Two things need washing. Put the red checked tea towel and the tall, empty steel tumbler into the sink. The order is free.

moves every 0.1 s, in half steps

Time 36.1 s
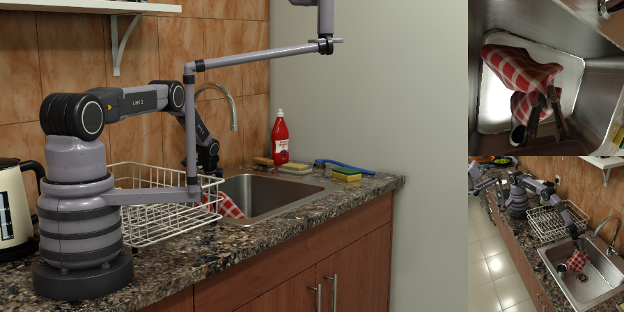C511 R480620677508589545516454587006

R495582492493500500500
R496562495494500501500
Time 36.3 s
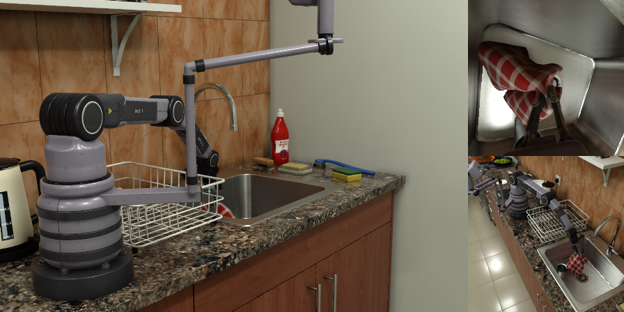C511 R480629676508590543516456589006

R498542496
R499522497
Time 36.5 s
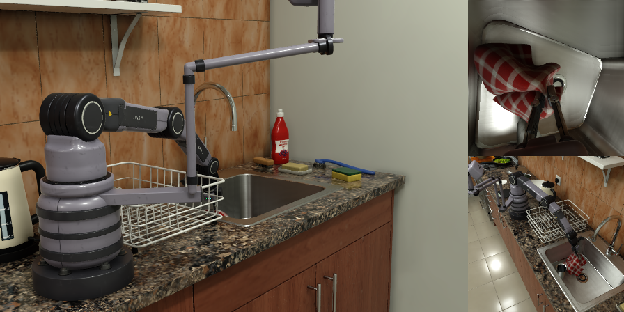C511 R479634676507591542516458589006

hold
hold
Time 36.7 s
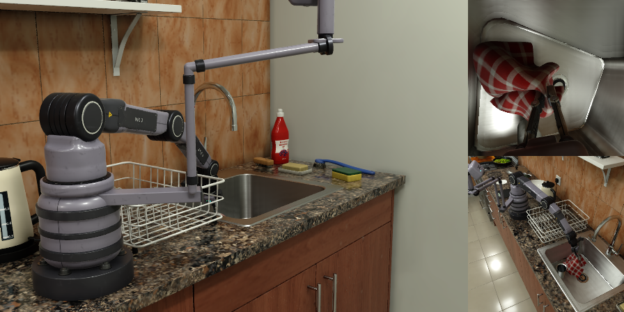C511 R479635675507591542516458589006

hold
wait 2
R499500502498500499534
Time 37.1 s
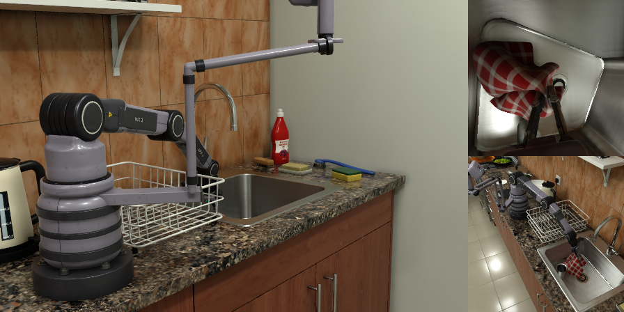C511 R479635675507591542516458589006

hold
R500500500
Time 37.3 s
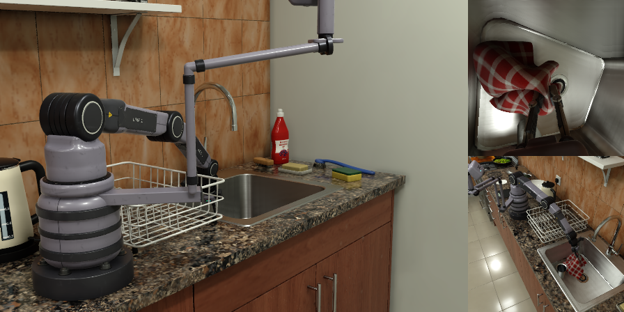C511 R479635676508591541516458589017

hold
hold
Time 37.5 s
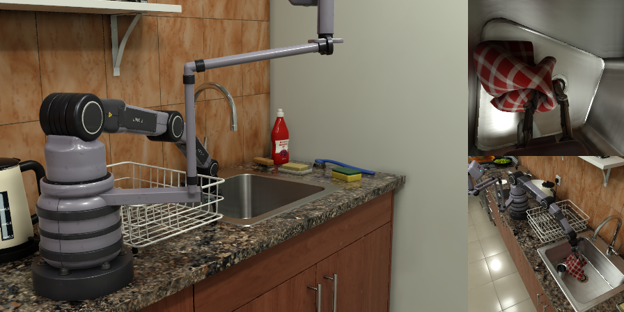C511 R479635675508591541516458589029

hold
hold
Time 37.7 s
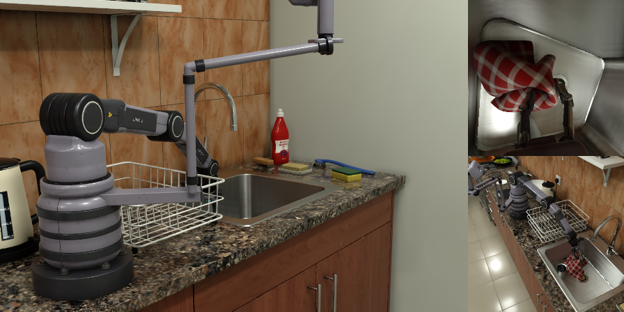C511 R479635675508591541516458589040

hold
R500492500500500500504
R499472494497500501500
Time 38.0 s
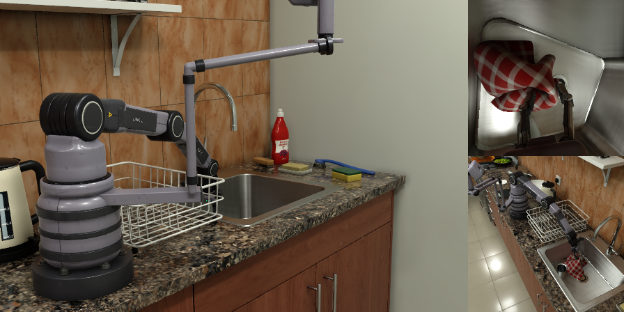C511 R479634675508591541516458589041

R497444489494500501511
R496420483493500503500
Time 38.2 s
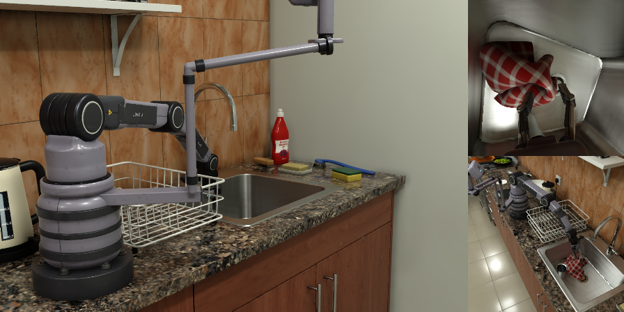C511 R479631675507591540516459590045

R496404479492500502509
R496400476490500501500
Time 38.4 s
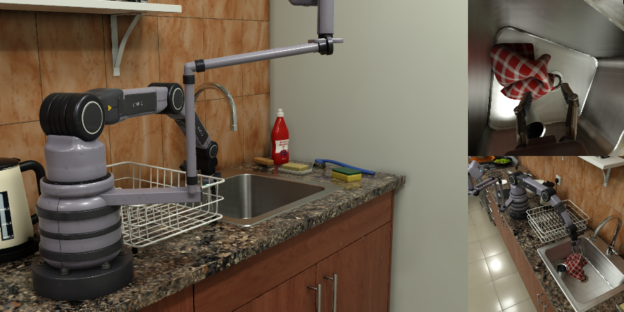C511 R479619672507593537517462591055

R496398476489500503505
R496400476489500503500
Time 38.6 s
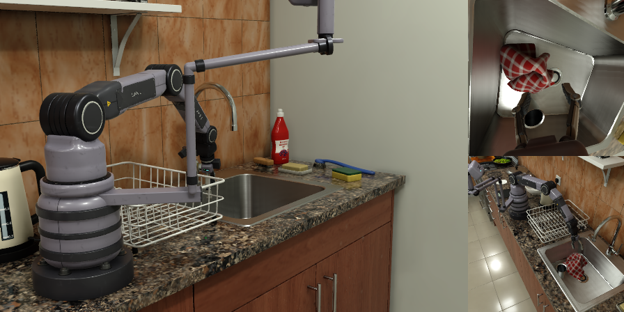C511 R478608670506594534517466592060

R497400475489500503500
R495400474489500503500
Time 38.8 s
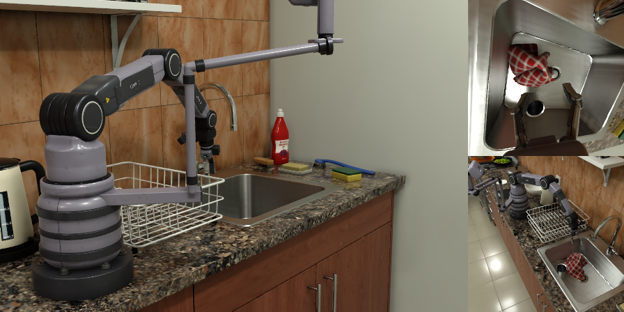C511 R478600668505595531517468593060

R497402475490500501500
R497414477490500501500
